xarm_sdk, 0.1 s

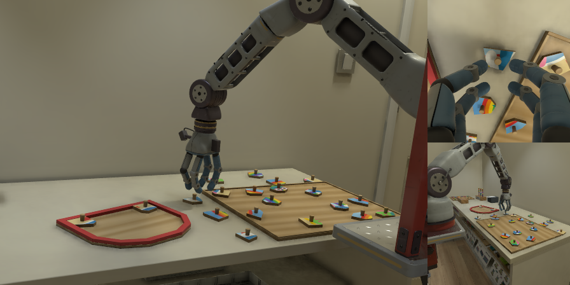R 846 265 53, 0 0 -100, 33 -95 0, 28, tips 18 -22 146, 18 22 147, -18 22 147, -18 -22 147. Camera -451 1001 478, 84 -50 -20, -49 -87 9
arm.set_servo_cartesian([845.7, 265.4, 52.6, 179.9, -0.1, 19.1])
arm.set_gripper_position(191)
arm.move_thumb(18.4, -22.0, 146.4)
arm.move_index(18.4, 22.3, 146.7)
arm.move_middle(-18.4, 21.5, 146.6)
arm.move_ring(-18.4, -21.6, 146.6)

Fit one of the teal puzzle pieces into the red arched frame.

arm.set_servo_cartesian([844.8, 265.3, 44.6, 179.9, -0.1, 19.1])
arm.set_gripper_position(164)
arm.move_thumb(18.4, -19.0, 146.4)
arm.move_index(18.4, 18.3, 146.7)
arm.move_middle(-18.4, 18.5, 146.5)
arm.move_ring(-18.4, -18.6, 146.6)
